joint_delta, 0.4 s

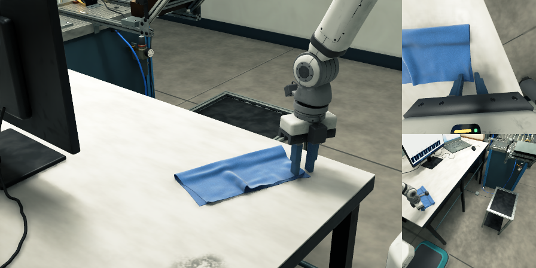R joints -3 19 136 9 23 20, 424 31 18, 3 7 -100, -43 -90 -7, 26. Torso joints 503. Camera -68 900 616, 59 -66 -46, -76 -65 -3

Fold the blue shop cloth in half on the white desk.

R491504495499501510484
